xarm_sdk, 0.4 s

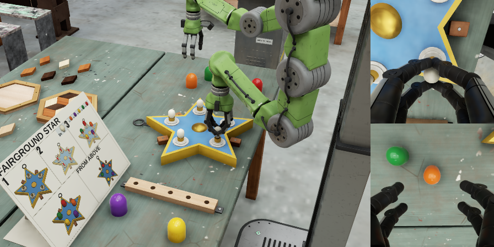R 559 -388 176, 0 0 -100, 0 100 0, 82, tips 18 -49 147, 18 49 147, -18 49 147, -18 -49 147. L 319 36 101, 0 0 -100, -100 -5 0, 0, tips 19 4 146, 18 -6 146, -18 -5 146, -18 5 146. Base. Camera 29 1187 941, 28 -77 -57, -94 -34 0
right.set_servo_cartesian([558.9, -388.0, 175.8, 179.9, -0.1, -180.0])
right.set_gripper_position(550)
right.move_thumb(18.4, -49.0, 146.6)
right.move_index(18.4, 48.6, 146.8)
right.move_middle(-18.4, 48.6, 146.8)
right.move_ring(-18.4, -48.7, 146.8)
left.set_servo_cartesian([319.3, 36.3, 101.3, 179.8, 0.2, -87.1])
left.set_gripper_position(0)
left.move_thumb(19.0, 4.3, 146.2)
left.move_index(18.4, -6.2, 146.4)
left.move_middle(-18.4, -5.2, 146.0)
left.move_ring(-18.4, 5.5, 146.1)
base.move(0.0, 0.0, 0.0)

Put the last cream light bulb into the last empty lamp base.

right.set_servo_cartesian([559.0, -388.1, 175.6, 180.0, -0.1, -180.0])
right.set_gripper_position(552)
right.move_thumb(18.4, -49.2, 146.6)
right.move_index(18.4, 49.0, 146.8)
right.move_middle(-18.4, 49.0, 146.8)
right.move_ring(-18.4, -49.0, 146.8)
left.set_servo_cartesian([319.3, 35.2, 97.7, 180.2, 0.4, -84.1])
left.move_thumb(18.9, -7.1, 140.2)
left.move_index(18.4, 11.8, 137.3)
left.move_middle(-18.4, 11.0, 137.7)
left.move_ring(-18.4, -11.8, 137.6)
